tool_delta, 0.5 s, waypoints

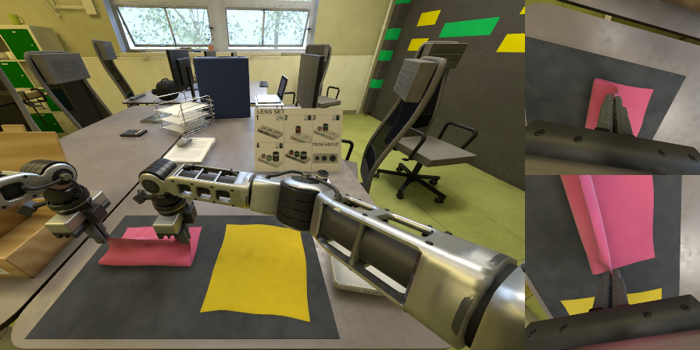R -213 426 304, -1 100 1, 0 -1 100, 3. L -439 423 302, 0 100 0, 0 0 100, 3. Base. Camera 498, 0 58 82, 100 0 0

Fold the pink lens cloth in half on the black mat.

R499560544490511500519 L501562543493503500519 B500500500
